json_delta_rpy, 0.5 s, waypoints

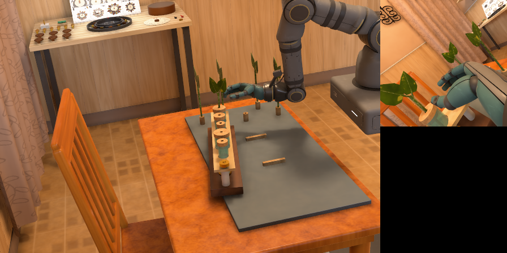R 503 -117 166, 90 44 0, 44 -90 1, 22, tips 13 22 105, 18 57 106, 4 57 105. Base. Camera 752 1483 845, -6 -90 -43, -99 12 -11

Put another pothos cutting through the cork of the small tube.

{"arm": {"position": {"x": -30.0, "y": -62.1, "z": -17.5}, "rotation": {"roll": 0.0, "pitch": 0.0, "yaw": -36.3}, "grip": 0.28, "thumb": {"thumb_x": 0.1, "thumb_y": -0.8, "thumb_z": 0.0}, "index": {"index_x": 0.0, "index_y": 0.1, "index_z": 0.0}, "middle": {"middle_x": 0.0, "middle_y": 0.1, "middle_z": 0.0}}, "base": {"forward": 0.2, "left": 0.1, "turn_left": 0.0}}
